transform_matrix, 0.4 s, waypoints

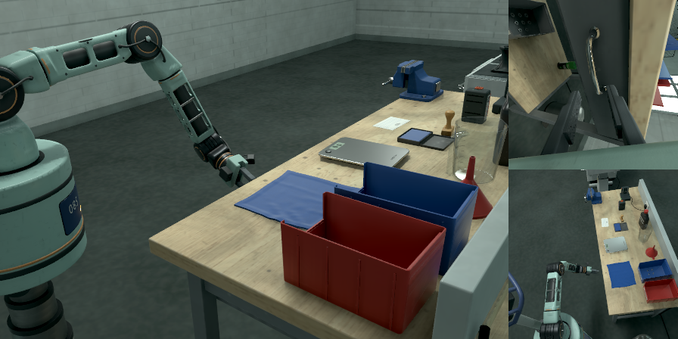R 640 130 74, 56 -73 -39, 28 -27 92, 34. Camera 529 -1110 701, 8 91 -41, 99 -10 -4
matrix: 0.777 0.279 0.565 0.640 0.628 -0.275 -0.728 0.130 -0.048 0.920 -0.388 0.074; gripper: 0.034

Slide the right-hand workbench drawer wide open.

matrix: 0.776 0.279 0.565 0.690 0.629 -0.277 -0.727 0.067 -0.046 0.919 -0.391 0.041
